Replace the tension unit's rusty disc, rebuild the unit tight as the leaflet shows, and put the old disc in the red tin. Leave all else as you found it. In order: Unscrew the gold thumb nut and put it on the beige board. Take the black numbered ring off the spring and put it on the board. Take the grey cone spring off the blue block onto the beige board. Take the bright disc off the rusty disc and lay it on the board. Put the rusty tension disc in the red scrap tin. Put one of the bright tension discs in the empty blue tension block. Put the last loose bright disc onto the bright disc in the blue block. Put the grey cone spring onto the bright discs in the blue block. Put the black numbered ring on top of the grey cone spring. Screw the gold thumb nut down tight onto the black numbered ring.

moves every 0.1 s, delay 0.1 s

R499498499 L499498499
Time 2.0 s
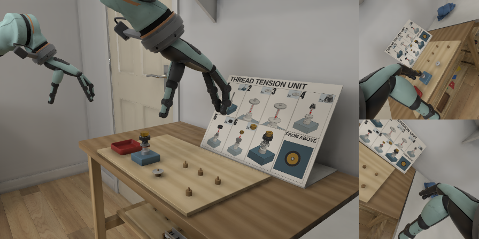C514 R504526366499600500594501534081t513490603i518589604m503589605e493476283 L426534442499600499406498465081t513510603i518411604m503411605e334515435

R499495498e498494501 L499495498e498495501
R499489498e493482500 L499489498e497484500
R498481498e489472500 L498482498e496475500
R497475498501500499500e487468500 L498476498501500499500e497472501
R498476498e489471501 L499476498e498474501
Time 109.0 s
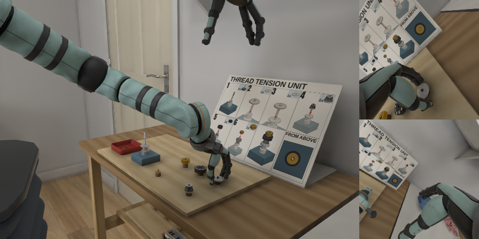C514 R522498388499600500594501534081t513490603i518589604m503589605e498436307 L523586430499600499433499426041t512487605i520434606m506434605e441517437

hold
hold
L499497499
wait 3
Lt500494500i500506500m500505500
hold
Li500506500
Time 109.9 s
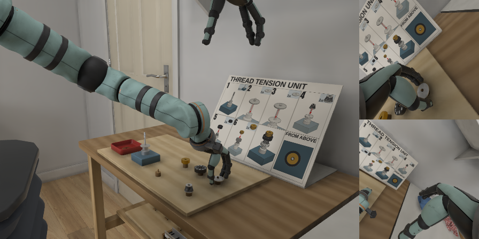C514 R522498388499600500594501534081t513490603i518589604m503589605e498436307 L523585430499600499433499426039t512487605i520435606m506435605e441517438

Lt500495500i500506500m500505500
Lt500495500i500506500
Lt501500500i499504500m500505501
Lt501497499m500501500
Lt501492498i499504499m500502499
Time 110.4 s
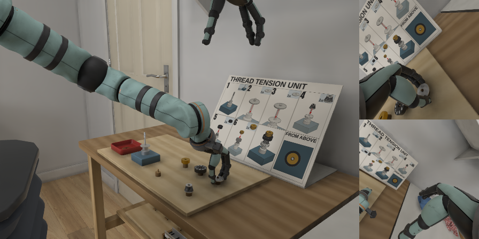C514 R522498388499600500594501534081t513490603i518589604m503589605e498436307 L523585430499600499433499426027t512482605i521443606m506441606e441517438

L499497499t501486497i499505498m500503498
L499495499i499506498
L499491500i499507498m500505498
L499487500e502493504
L497483501t500488497e500491508
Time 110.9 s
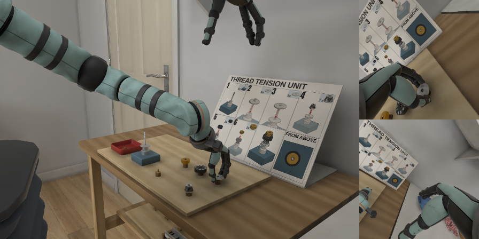C514 R522498388499600500594501534081t513490603i518589604m503589605e498436307 L523584430499600499433499426026t513480604i520443606m506442605e441517438

L493478503
L486475509
L476474516
L469476523
L466479527
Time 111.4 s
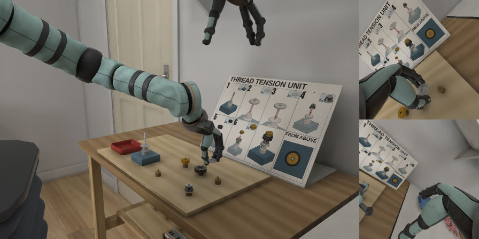C514 R522498388499600500594501534081t513490603i518589604m503589605e498436307 L517572434500600499433499426025t512480604i520443606m506442605e435512448

L464482529e467482527
L462485528e465480525
L461488527
L461490527
L461491528
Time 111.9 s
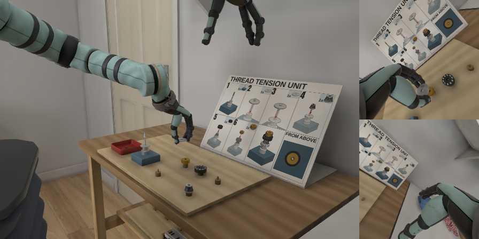C514 R522498388499600500594501534081t513490603i518589604m503589605e498436307 L497564450500600499433499426025t512480604i520443606m506442605e415502463

L461493529
L463495528
L465497527
L470499522
L478503516
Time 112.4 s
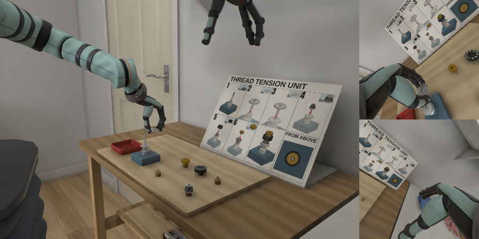C514 R522498388499600500594501534081t513490603i518589604m503589605e498436307 L476561466500600499432499426025t512480604i520443605m506442605e394490469

L487503509
L495501503
hold
hold
hold
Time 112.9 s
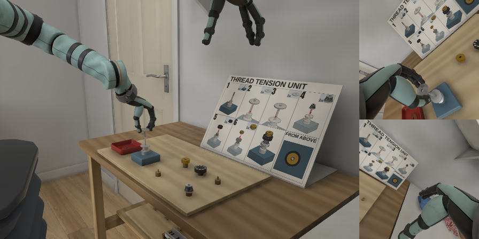C514 R522498388499600500594501534081t513490603i518589604m503589605e498436307 L470563471499600499433499426025t512480604i520443605m506442605e388487470

L499499498
L498501497
hold
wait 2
L500499499
L500500499
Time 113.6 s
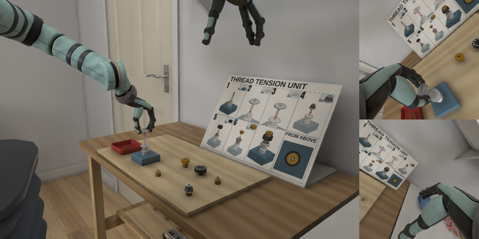C514 R522498388499600500594501534081t513490603i518589604m503589605e498436307 L470564471499600499433499426025t512480604i520443605m506442605e388488470

L500501499
L499504499
L499509499
L500513499
L501515498e505509499
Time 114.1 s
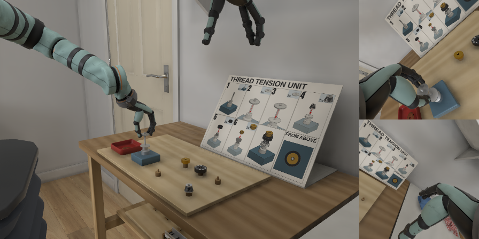C514 R522498388499600500594501534081t513490603i518589604m503589605e498436307 L470568471499600499433499426025t512480604i520443605m506442605e389490469

L500515498500500500500
L500512499
L500507499t502489498
L499503499
L499500499
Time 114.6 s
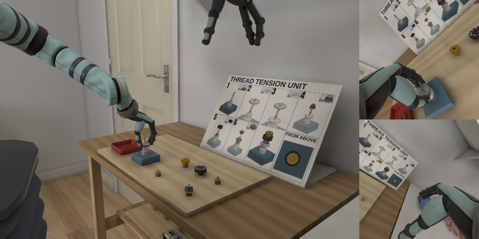C514 R522498388499600500594501534081t513490603i518589604m503589605e498436307 L470575471499600498433498426025t512480604i520444605m506442605e391495468

hold
hold
Lt501494499i500503499m500503499
L499498499500501500500t500499500i500500501m500501500
L499496498t500501500i500499500m500499500
L499494498t500502500i500498500m500498500
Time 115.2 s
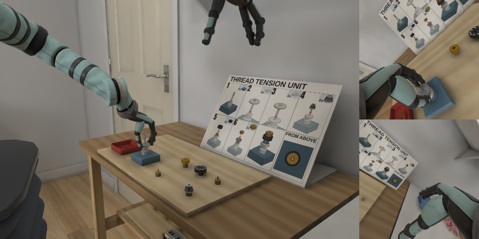C514 R522498388499600500594501534081t513490603i518589604m503589605e498436307 L470575471499600498432498427027t512481605i521442606m506441605e391495468

L499491499t500502500i500498499m500497500
L499488499t500503500i500497500m500497500
L499484499t500504500i500494500m500496500
L499481499t500502500
L499478498i499497500
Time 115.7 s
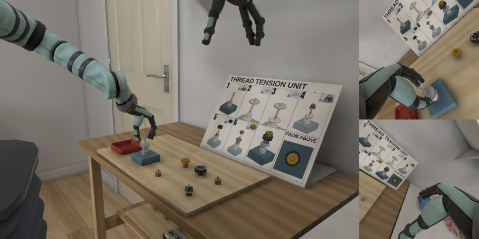C514 R522498388499600500594501534081t513490603i518589604m503589605e498436307 L470569471499600499432498427036t512485605i521438606m506437605e390491469

L501476496
L509482484
L518490470
L522495461
L523499456
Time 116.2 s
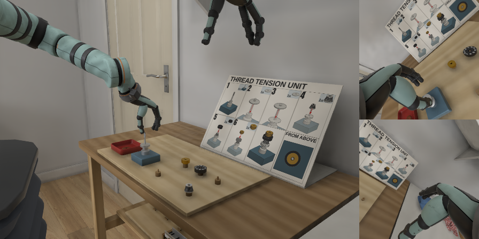C514 R522498388499600500594501534081t513490603i518589604m503589605e498436307 L475561462499600498432498427037t512486605i520436606m506436605e393489469

L524503455e535525491
L524505456e537525487
L524506456e537526483
L524507456e537525480
L524510457
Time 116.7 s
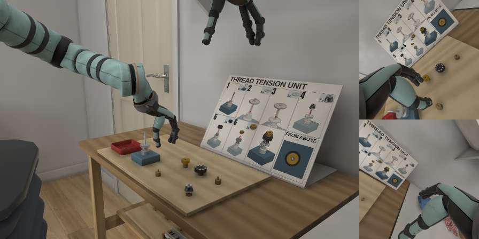C514 R522498388499600500594501534081t513490603i518589604m503589605e498436307 L489564438499600498432498427037t512486605i520436606m506436605e411503463

L524514457500499500500
L523518460
L520523465
L514524475
L508523485e511510484
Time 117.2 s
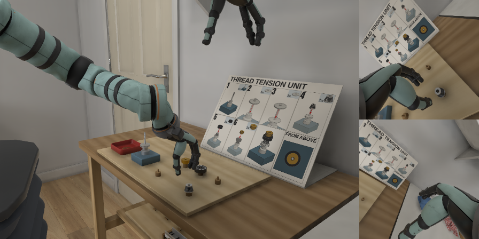C514 R522498388499600500594501534081t513490603i518589604m503589605e498436307 L502575417498600498433498426037t512485605i520436606m506436605e429517448

L502520493
L499515498
L499507500
hold
L499499499
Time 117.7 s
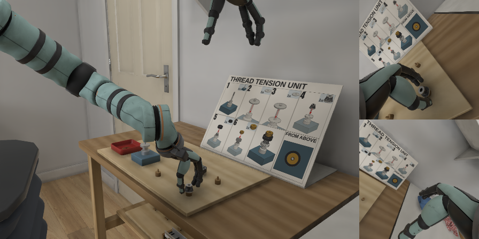C514 R522498388499600500594501534081t513490603i518589604m503589605e498436307 L503584414499600498433498426037t512485605i520436606m506436605e432521443

hold
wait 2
Lt501494500i500506500m500504501
hold
Lt500494500i500506500m500505500
Lt500495500i500506500m500506500
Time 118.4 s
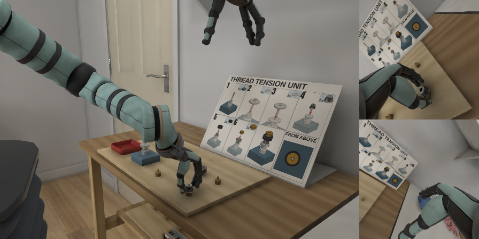C514 R522498388499600500594501534081t513490603i518589604m503589605e498436307 L503584414499600498433498426030t513482605i520440606m506438606e432521443

Lt500495500i500506500m500506500
Lt500495500i500506500m500505500
Lt500495500i500506500m500506500
Lt500495500i500506500m500506500
Lt500500499i500502500m500506500
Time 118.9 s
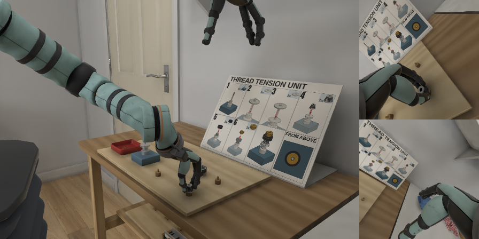C514 R522498388499600500594501534081t513490603i518589604m503589605e498436307 L503584414499600498433498426016t513475605i520448606m506446606e432521443

Lt500496499i500503499m500501499
Lt501491497i499504498m499502498
Lt501486496i499505498m499504497
hold
Li499506498m500505498
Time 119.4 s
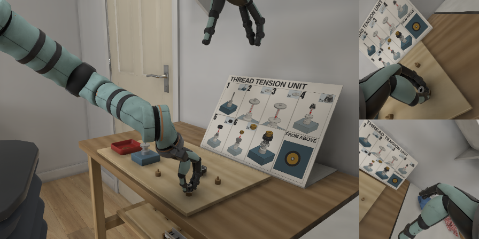C514 R522498388499600500594501534081t513490603i518589604m503589605e498436307 L503584414499600498433498426013t513474604i520450606m505448605e432521443

Lt501489497
hold
L499497499
L499494499
L500490500
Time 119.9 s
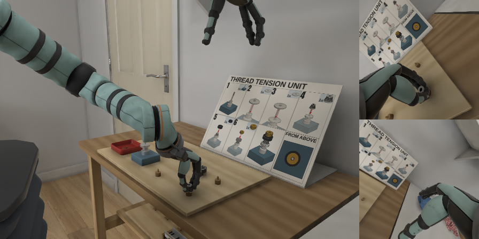C514 R522498388499600500594501534081t513490603i518589604m503589605e498436307 L503583414499600498433498426012t513473604i520450606m505448605e432521443

L500487500
L498482503
L495475508
L488471517e489483520
L480471530e479477529
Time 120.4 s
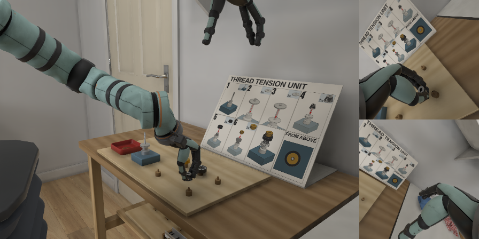C514 R522498388499600500594501534081t513490603i518589604m503589605e498436307 L502575416499600498433498426012t513473604i520450606m505448605e430518446

L476474540e471475531
L474480544e466475529
L473484544e464474526
L473486544e463473522
L472488544e462472518
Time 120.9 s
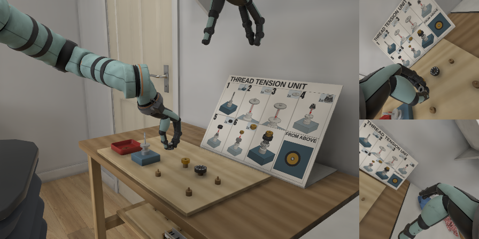C514 R522498388499600500594501534081t513490603i518589604m503589605e498436307 L489563438499600498433498426012t513473604i520450606m505448605e414505462

L471490543e463471514
L472492542e465473510
L474494541e469473507
L478498536
L484503527
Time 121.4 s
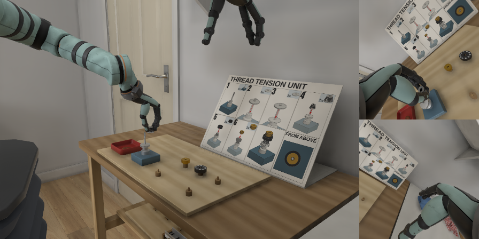C514 R522498388499600500594501534081t513490603i518589604m503589605e498436307 L474559463499600498433498426012t512473604i520450606m505448605e393489470

L491503516
L496501505
hold
hold
hold
